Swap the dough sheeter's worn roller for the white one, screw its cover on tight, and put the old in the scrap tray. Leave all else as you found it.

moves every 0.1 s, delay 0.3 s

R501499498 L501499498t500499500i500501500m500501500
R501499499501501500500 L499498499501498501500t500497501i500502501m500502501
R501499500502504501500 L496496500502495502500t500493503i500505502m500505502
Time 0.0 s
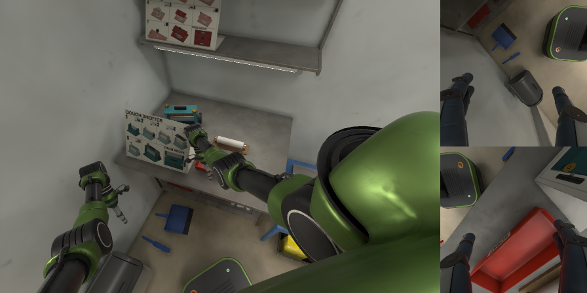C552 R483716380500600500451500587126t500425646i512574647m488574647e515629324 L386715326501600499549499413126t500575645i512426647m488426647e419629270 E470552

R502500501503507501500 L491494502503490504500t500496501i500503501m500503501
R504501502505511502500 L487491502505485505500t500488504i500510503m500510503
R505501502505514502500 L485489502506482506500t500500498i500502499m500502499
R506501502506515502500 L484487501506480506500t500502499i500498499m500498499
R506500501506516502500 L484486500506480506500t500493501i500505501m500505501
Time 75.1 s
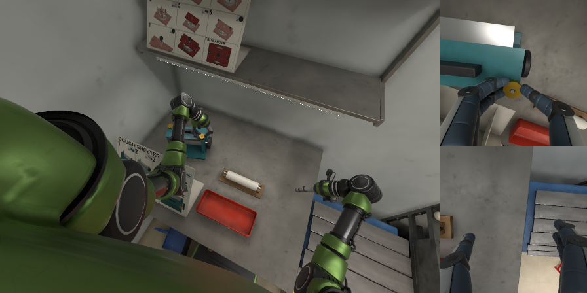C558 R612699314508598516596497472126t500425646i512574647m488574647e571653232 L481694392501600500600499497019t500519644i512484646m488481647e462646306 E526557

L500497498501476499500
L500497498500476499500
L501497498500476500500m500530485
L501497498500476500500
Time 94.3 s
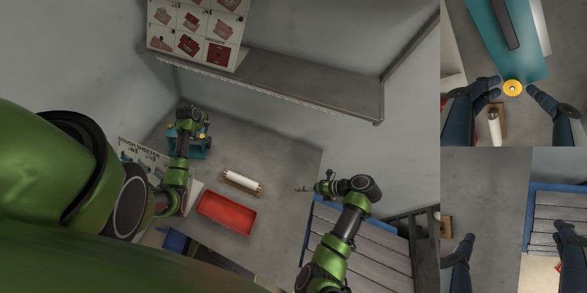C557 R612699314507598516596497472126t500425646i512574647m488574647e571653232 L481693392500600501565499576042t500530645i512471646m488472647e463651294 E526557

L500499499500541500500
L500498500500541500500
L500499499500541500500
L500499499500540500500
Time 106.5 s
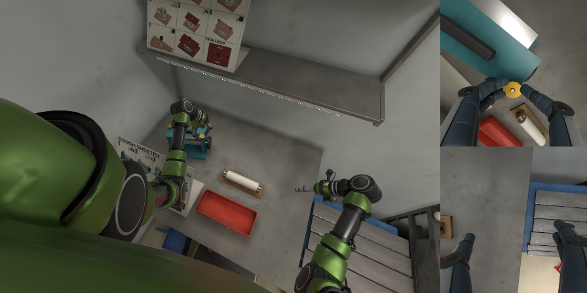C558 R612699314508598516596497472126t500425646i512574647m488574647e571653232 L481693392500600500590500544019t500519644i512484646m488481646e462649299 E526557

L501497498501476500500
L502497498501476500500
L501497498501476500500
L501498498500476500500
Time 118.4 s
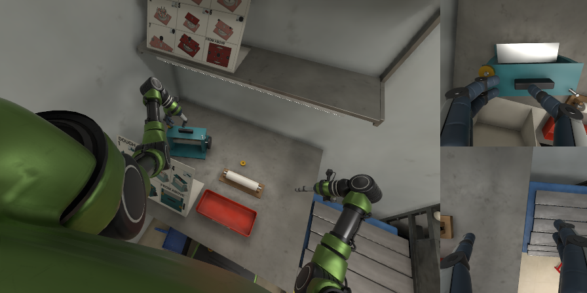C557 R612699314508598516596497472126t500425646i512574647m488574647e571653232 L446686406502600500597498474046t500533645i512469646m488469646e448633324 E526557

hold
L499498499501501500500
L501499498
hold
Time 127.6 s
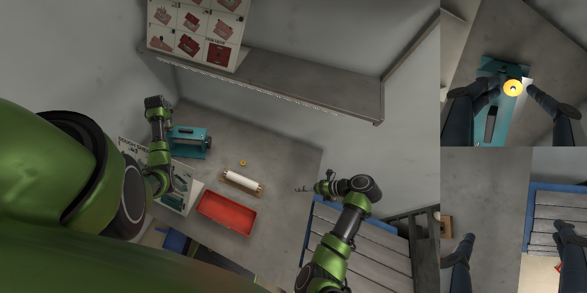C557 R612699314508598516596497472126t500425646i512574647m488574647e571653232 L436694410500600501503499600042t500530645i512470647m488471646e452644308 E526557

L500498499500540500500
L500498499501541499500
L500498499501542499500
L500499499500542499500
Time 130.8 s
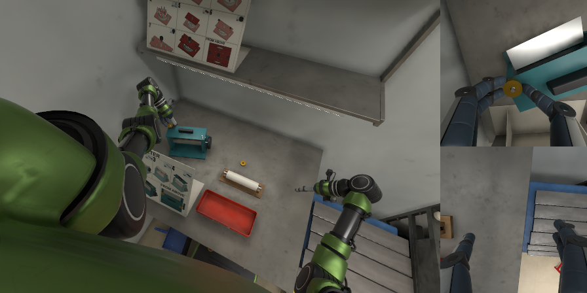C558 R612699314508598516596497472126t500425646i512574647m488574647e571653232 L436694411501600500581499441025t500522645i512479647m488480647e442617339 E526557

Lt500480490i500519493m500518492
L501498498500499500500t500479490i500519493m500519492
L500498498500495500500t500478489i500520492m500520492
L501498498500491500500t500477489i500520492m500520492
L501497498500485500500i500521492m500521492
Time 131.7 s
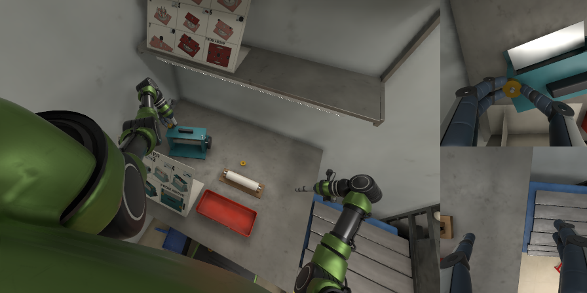C558 R612699314508598516596497472126t500425646i512574647m488574647e571653232 L436695411501600500587499451020t500519644i512481646m488481646e442620336 E526557

L501498498500477499500
L501498498500477499500t500472485i500525489m500525489
L501498498501477500500t500469483i500527488m500527488
L501498498501476500500
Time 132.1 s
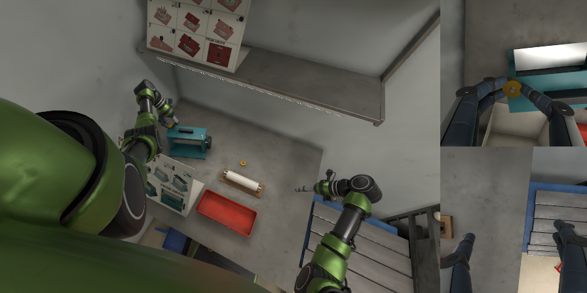C558 R612699314508598516596497472126t500425646i512574647m488574647e571653232 L436695410501600500597499476020t500519644i512481646m488481646e442625332 E526557

L501497498500476500500
L500497498500477500500
L500498498500477500500
L501498498501477500500
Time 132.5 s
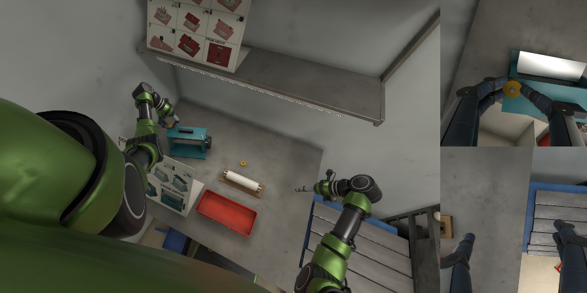C558 R612699314508598516596497472126t500425646i512574647m488574647e571653232 L436695410501600500600499503019t500518644i512482646m488482646e443631326 E526557

L501498498501477500500
L501498498500477500500
L501498498500477499500
L501498498500477499500
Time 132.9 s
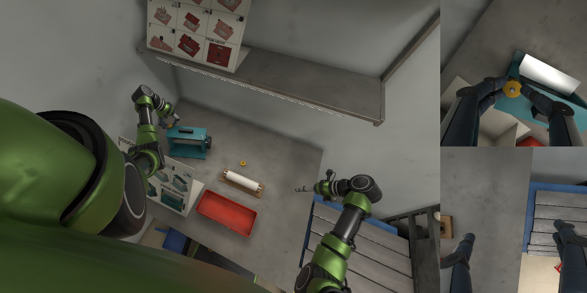C558 R612699314508598516596497472126t500425646i512574647m488574647e571653232 L436695410501600500595499530019t500518644i512482646m488482646e444635321 E526557

L501498498501477500500
L501498498500477500500
L501498498500477500500
L501498498500477500500
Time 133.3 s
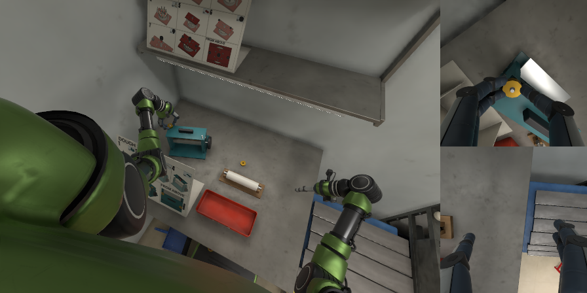C558 R612699314508598516596497472126t500425646i512574647m488574647e571653232 L436695410501600500586499552019t500518644i512482646m488482646e445637318 E526557

L501498498501477500500
L501498498501477500500
L501498498500477500500
L501498498500477500500
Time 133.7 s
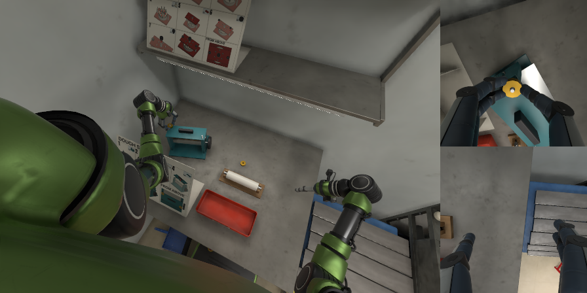C558 R612699314508598516596497472126t500425646i512574647m488574647e571653232 L436695410501600500568499573019t500518644i512482646m488482646e447640314 E526557

L501498498500477501500
L501498498500477501500
L501498498500477501500
L501498498501476500500
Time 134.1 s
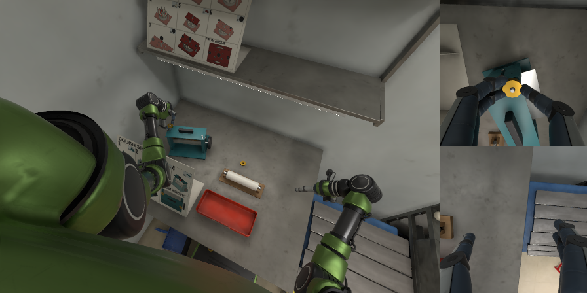C558 R612699314508598516596497472126t500425646i512574647m488574647e572653232 L436695410501600501543499590019t500519644i512482646m488482646e450643311 E526557

L501498498501477500500
L501498498500480500500
L501498498500484501500
L501498498500489501500
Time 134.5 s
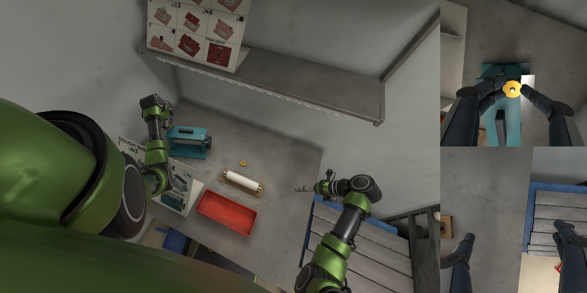C558 R612699314508598516596497472126t500425646i512574647m488574647e571653232 L436695410500600501521499598019t500519644i512482646m488482646e451644309 E526557

hold
hold
L501498498500500500500
hold
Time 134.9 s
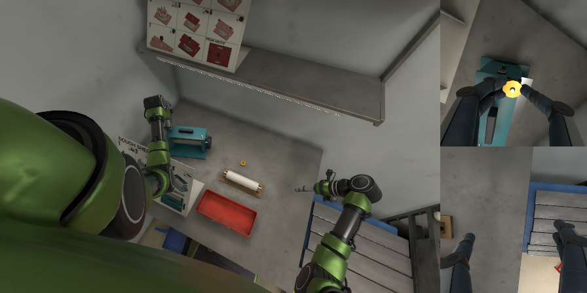C558 R612699314508598516596497472126t500425646i512574647m488574647e572653232 L436695410500600501500499600019t500519644i512482646m488482646e452644308 E526557

hold
Lt500484493i500514495m500514495
Lt500501500i500501500m500501500
Lt500501500i500499500m500499500
Lt500502500i500497500m500497500
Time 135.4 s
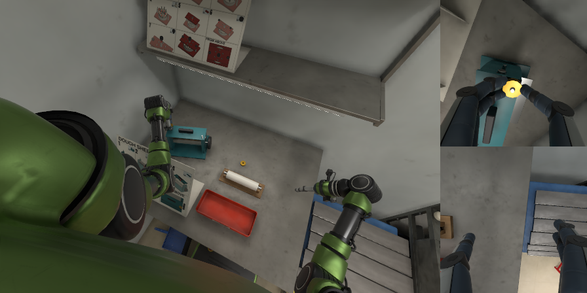C557 R612699314508598516596497472126t500425646i512574647m488574647e571653232 L436694410500600501498499600021t500520644i512481646m488481646e452644308 E526557

Lt500502500i500497500m500497500
Lt500507500i500492500m500492500
Lt500508501i500491500m500492500
Lt500506501i500493500
L500499498i500497500
hold
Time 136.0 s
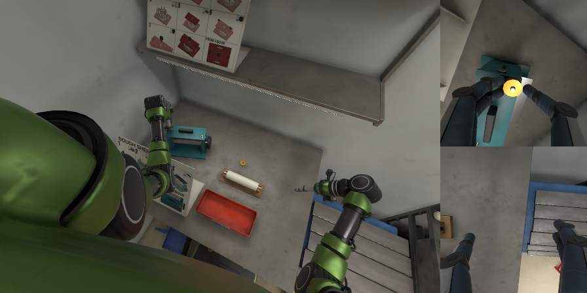C557 R612699314508598516596497472126t500425646i512574647m488574647e571653232 L436694410500600501498499600033t500526644i512475646m488476646e452644309 E526557

L500499498500504500500i500501500
L500499498500512500500
L500499498500522500500
L500499498500531500500
L500499498500537500500
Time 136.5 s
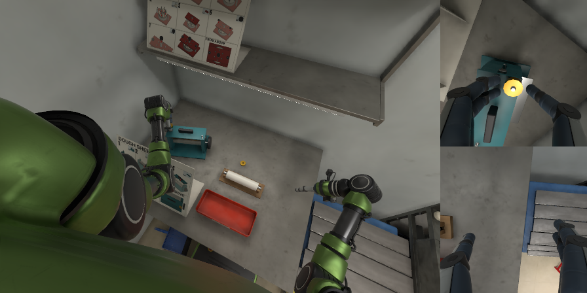C557 R612699314508598516596497472126t500425646i512574647m488574647e571653232 L436694410500600501501499600042t500530645i512471646m488471646e452644309 E526557

L500499499501540500500
L500498499501541499500
L500498499501542499500
L500498499500542499500
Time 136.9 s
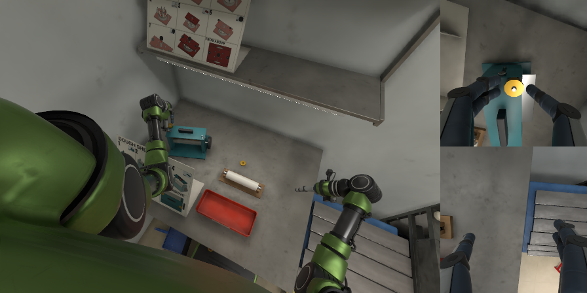C557 R612699314508598516596497472126t500425646i512574647m488574647e571653232 L436695410500600500530500595041t500530645i512471646m488471646e450643310 E526557

L500498499500542500500
L501498500500541500500
L501499499500541500500
L500499499500541500500
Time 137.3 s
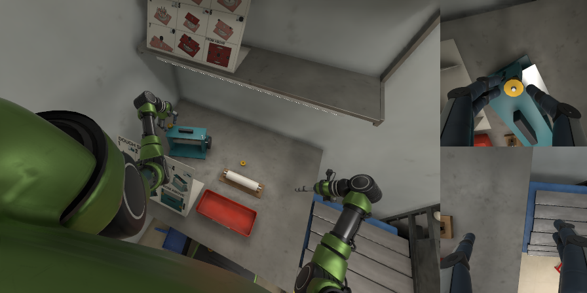C557 R612699314508598516596497472126t500425646i512574647m488574647e571653232 L436694410501600501576499566041t500530645i512471646m488471646e446639317 E526557

L500499498500541500500
L500498499500541499500
L501498499500541499500
L500498499500541500500
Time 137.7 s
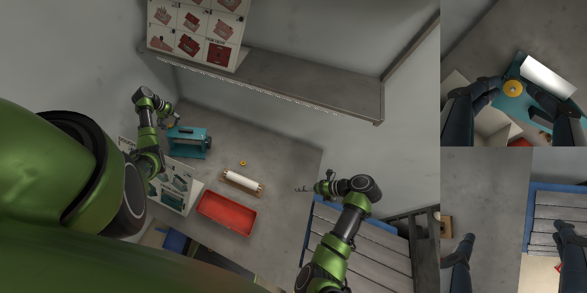C557 R612699314508598516596497472126t500425646i512574647m488574647e571653232 L436695410500600501597499522041t500530645i512471646m488471646e443632325 E526557

L501498498500542500500
L501498498500538500500
L502498497499531500500
L501498497499521500500
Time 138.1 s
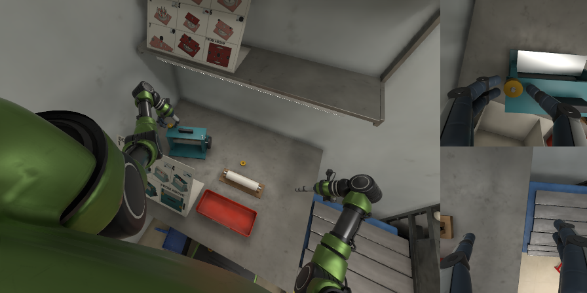C557 R612699314508598516596497472126t500425646i512574647m488574647e571653232 L435695411501600501597499474041t500530645i512471646m488471646e442623334 E526557

hold
L501498498500505500500
L501498498
hold
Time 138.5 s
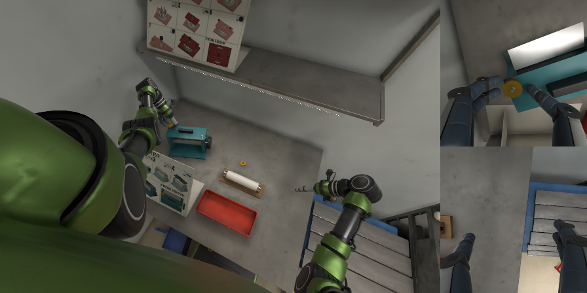C558 R612699314508598516596497472126t500425646i512574647m488574647e571653232 L435694411501600500582499443041t500530645i512471646m488471646e442616339 E526557

hold
Lt500497500i500504500m500504500
Lt500496500i500505500
Lt500496500i500505500m500504500
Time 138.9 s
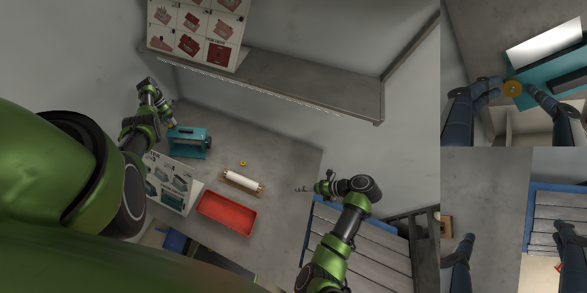C557 R612699314508598516596497472126t500425646i512574647m488574647e571653232 L436694411502600499581498441041t500530645i512471646m488471646e442616340 E526557

Lt500496500i500505500m500504500
Lt500496500i500505500m500504500
Lt500496500i500505500m500504500
Lt500496500i500505500m500504500
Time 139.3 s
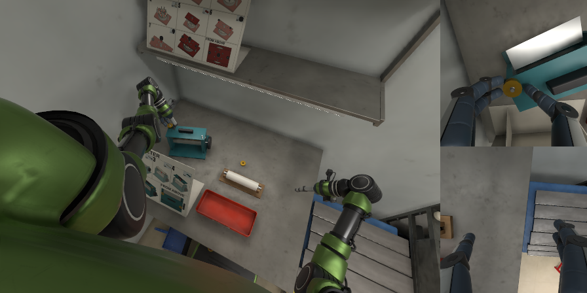C558 R612699314508598516596497472126t500425646i512574647m488574647e571653232 L436694411501600499581498441033t500526645i512476646m488475646e442616340 E526557

Lt500496500i500499500m500504500
Lt500501500m500504500
Lt500495498i500506498m500504499
Lt500481492i500517494m500514495
Lt500478491i500519494m500516494
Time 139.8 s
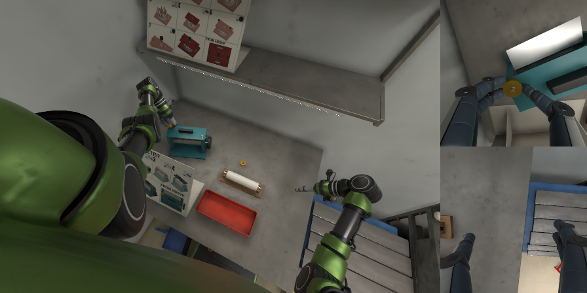C558 R612699314508598516596497472126t500425646i512574647m488574647e571653232 L436694411501600499581498441025t500521645i512478647m488480647e442616340 E526557

L501498498500499500500t500477490i500520493m500518493
L501498498500495500500t500476489i500521492m500519492
L500498498500490500500
L500498499500485500500
L501498499500480500500t500476488i500522491m500519492
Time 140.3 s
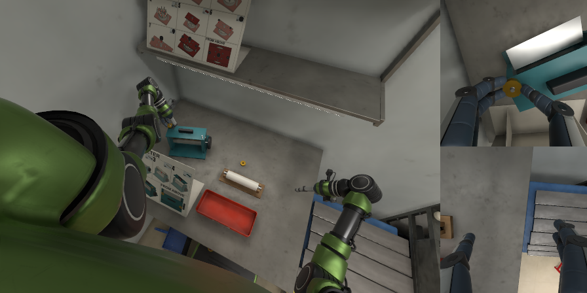C558 R612699314508598516596497472126t500425646i512574647m488574647e571653232 L436694411501600499581499441021t500519644i512480646m488481646e442616340 E526557

L501498499500478500500
L501498499501477500500
L500498499501477500500
L500498498501477500500t500475488i500523491m500521492
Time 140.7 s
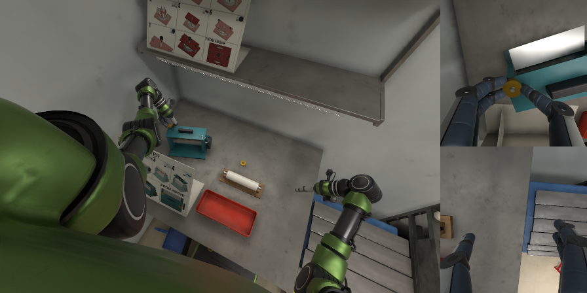C558 R612699314508598516596497472126t500425646i512574647m488574647e571653232 L436694411501600499590499457021t500519644i512481646m488482646e442621336 E526557

L500498498500477500500t500474487m500521491
L500498498500477500500t500472485i500525489m500523490
L500498499500477500500i500526489
L501498499500477500500t500470484i500527488m500525489
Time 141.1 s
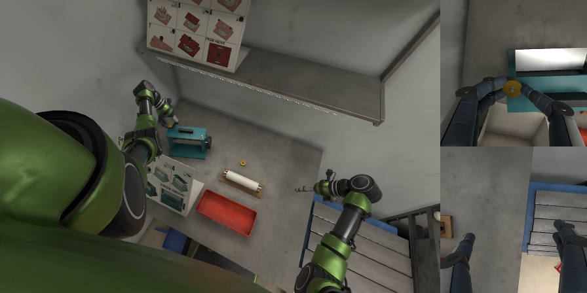C557 R612699314508598516596497472126t500425646i512574647m488574647e571653232 L436694411501600500598499479020t500519644i512481646m488482646e442626332 E526557

L500497498500477500500t500468482i500529487m500526488
L500497498500476500500
L500498498501476499500
L500498498501477499500
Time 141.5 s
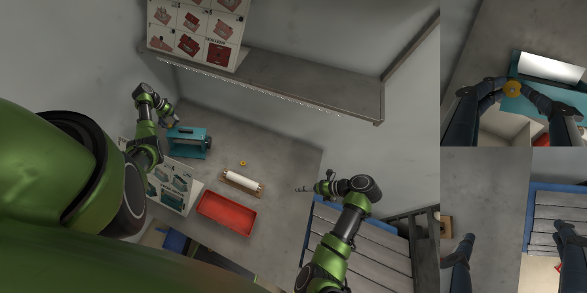C558 R612699314508598516596497472126t500425646i512574647m488574647e571653232 L436694410501600500600499510020t500518644i512481646m488482646e443631326 E526557

L500498498501477500500
L500498498500477500500
L500498498500477500500
L500498498500477500500
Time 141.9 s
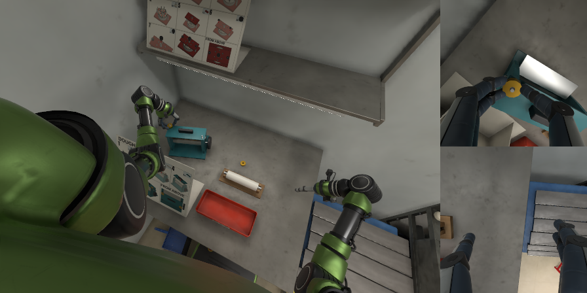C558 R612699314508598516596497472126t500425646i512574647m488574647e571653232 L436694410501600501593499537020t500519644i512481646m488482646e444636320 E526557

L500498498500477500500
L500498498500477500500
L500498498501477500500
L501498498501477500500
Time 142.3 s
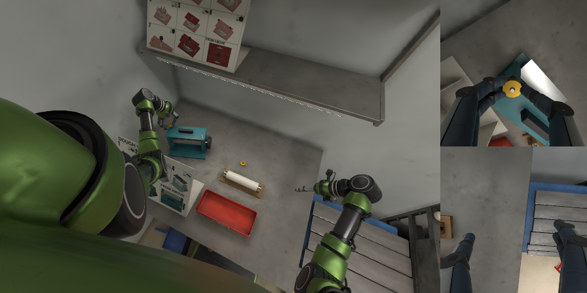C558 R612699314508598516596497472126t500425646i512574647m488574647e571653232 L436694410501600500582499558020t500519644i512481646m488482646e445638317 E526557

L501498498501477500500
L500498498500477500500
L500498498500477500500
L500498498500477500500
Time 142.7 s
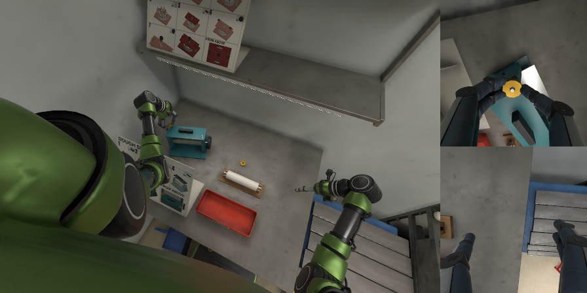C558 R612699314508598516596497472126t500425646i512574647m488574647e571653232 L436694410501600501563499578020t500519644i512481646m488482646e447641313 E526557

L500498498500477501500
L501498497500477501500
L501498497500477500500
L500498498501477500500
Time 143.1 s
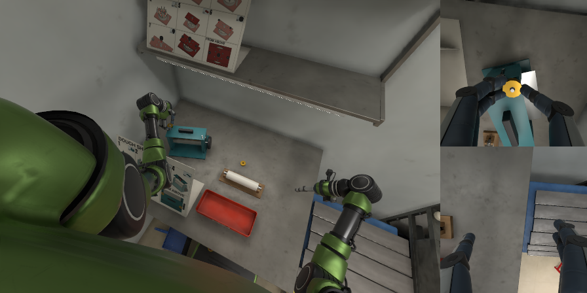C558 R612699314508598516596497472126t500425646i512574647m488574647e571653232 L436694410501600501537499593020t500519644i512481646m488482646e450643310 E526557

L500498498500480500500
L501498497500484501500
L501498498500490500500
hold
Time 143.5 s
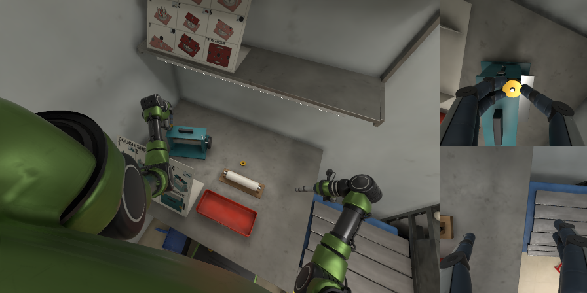C558 R612699314508598516596497472126t500425646i512574647m488574647e571653232 L436694410500600501510499599020t500518644i512481646m488482646e452644308 E526557

L501498497500498500500
Lt500469483m500526487
hold
hold
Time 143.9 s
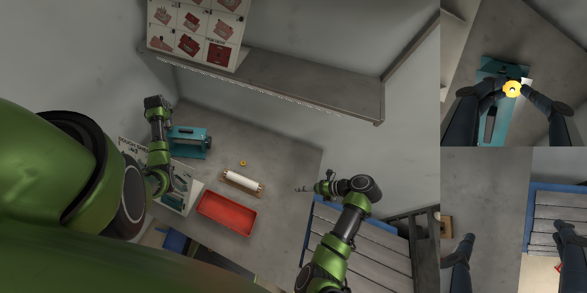C558 R612699314508598516596497472126t500425646i512574647m488574647e571653232 L436694410500600501499499600020t500519644i512481646m488482646e452644308 E526557

Lt500483493i500515495m500514495
Lt500499500i500501500m500500501
L501498498t500501500i500499500m500498500
Lt500502500i500497500m500497500
Lt500502499i500497499m500496499
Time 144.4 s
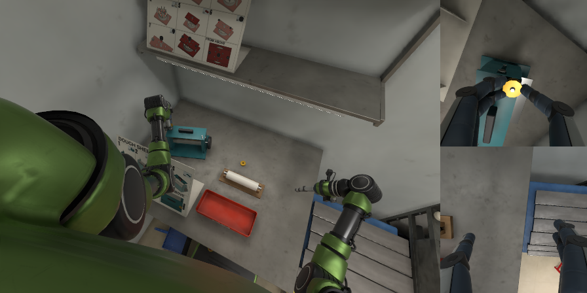C558 R612699314508598516596497472126t500425646i512574647m488574647e571653232 L436694410500600501498499600021t500519644i512481646m488482646e452644308 E526557

Lt500506500i500492500m500492500
Lt500509500
Lt500506501m500494501
hold
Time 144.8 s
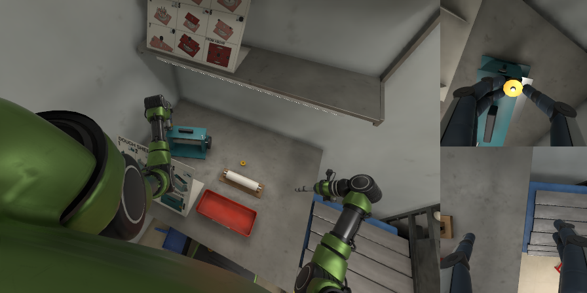C557 R612699314508598516596497472126t500425646i512574647m488574647e571653232 L436694410500600501498499600030t500524644i512476646m488477646e452644309 E526557

hold
L500499498501504500500
L500499498501512500500
L500499498500522500500
L500499498500531500500
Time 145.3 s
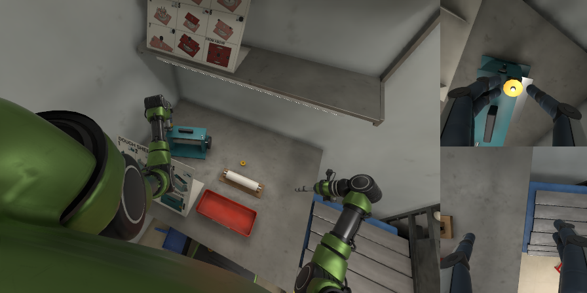C557 R612699314508598516596497472126t500425646i512574647m488574647e571653232 L436694410500600501498499600041t500530645i512471647m488472647e452644309 E526557

L500499499500537500500
L500499499500540500500
L500498499500541500500
L500498499500542500500
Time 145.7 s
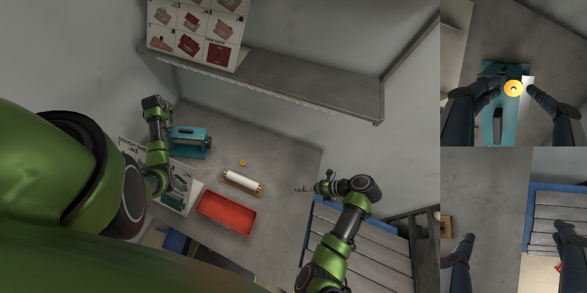C557 R612699314508598516596497472126t500425646i512574647m488574647e571653232 L436694410500600501525499597041t500530645i512471647m488472647e450643310 E526557

L500498499501542499500
L500498499500541499500
L500498499500541499500
L500498499500541500500
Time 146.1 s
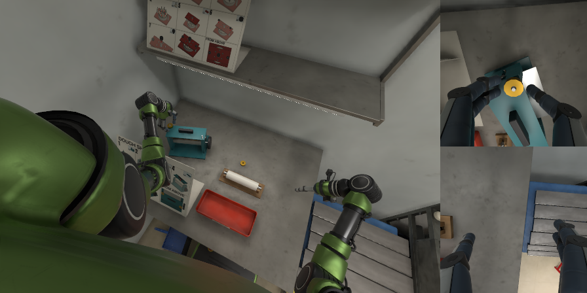C557 R612699314508598516596497472126t500425646i512574647m488574647e571653232 L436694410500600500562500578041t500530645i512471647m488472647e448641313 E526557

L500499499500541500500
L501499499500541500500
L501499499500541499500
L501498499500542499500
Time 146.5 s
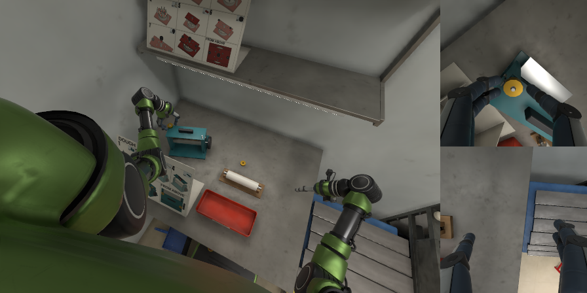C557 R612699314508598516596497472126t500425646i512574647m488574647e571653232 L436694410500600501594499534041t500530645i512471647m488472647e444634323 E526557

L500498498500542500500
L501498498500542500500
L501498498500537500500
L502498497499531500500
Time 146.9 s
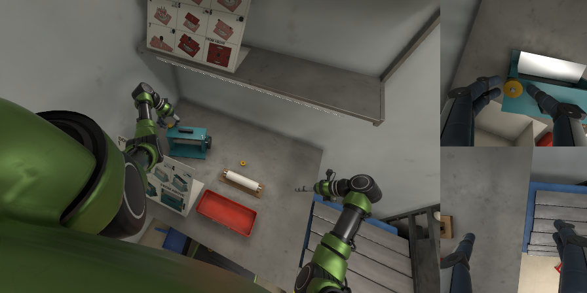C557 R612699314508598516596497472126t500425646i512574647m488574647e571653232 L435694411501600501599499486041t500530645i512471647m488472647e442626332 E526557

L501498497499521500500
L501498497
L501498498500504500500
L501498498
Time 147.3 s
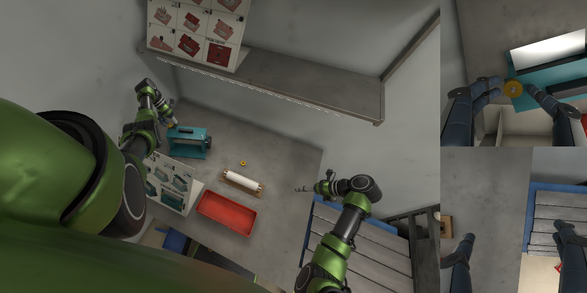C558 R612699314508598516596497472126t500425646i512574647m488574647e571653232 L436694411501600500584499447041t500530645i512471647m488472647e442617339 E526557

hold
hold
Lt500497500i500504500m500504500
Lt500496500i500505500m500505500
